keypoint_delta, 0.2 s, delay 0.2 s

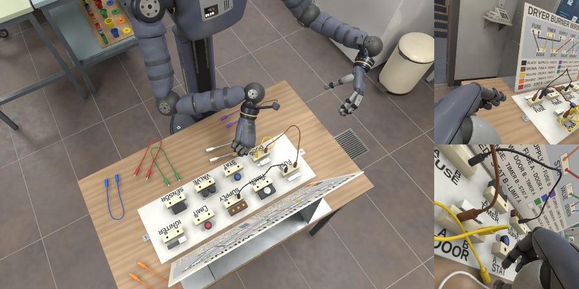R 32 1083 537, -44 89 -14, 17 -6 -98, 9, tips 15 30 124, 15 64 125, 7 44 74, -10 40 66, -21 39 60. L 381 991 690, -76 59 -27, -27 9 96, 96, tips 15 12 123, 21 -106 124, 4 -106 125, -13 -107 122, -28 -104 102. Camera 1131, -4 89 46, 100 4 0

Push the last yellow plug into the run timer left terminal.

R504517500500499494498499503t500500500i500500500m500500500r499500500l500500500 L499500500
